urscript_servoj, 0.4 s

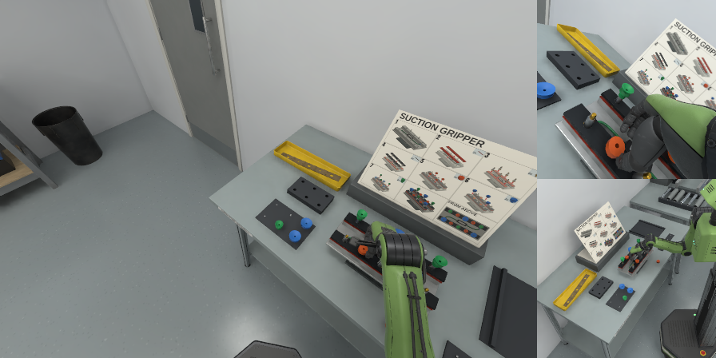R joints 0 13 119 -84 21, 465 -238 967, -1 0 -100, 96 -29 -1, 33, tips 11 21 124, 24 69 125, 6 70 126, -10 40 65. Torso joints 844. Base. Camera 126 11 1598, 66 11 -74, 17 -99 0
servoj([0.0023, 0.2193, 2.0684, -1.4663, 0.3602])
rq_move(167)
set_thumb([0.011, 0.021, 0.124])
set_index([0.024, 0.069, 0.125])
set_middle([0.006, 0.070, 0.126])
set_ring([-0.010, 0.040, 0.065])
set_torso([0.844])
set_base([0.000, 0.000, 0.0000])

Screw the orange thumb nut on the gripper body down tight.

servoj([-0.0332, 0.1255, 2.1219, -1.4523, 0.2004])
rq_move(182)
set_thumb([0.019, 0.027, 0.124])
set_middle([0.006, 0.069, 0.126])
set_ring([-0.010, 0.040, 0.066])
set_base([0.000, 0.000, 0.0003])
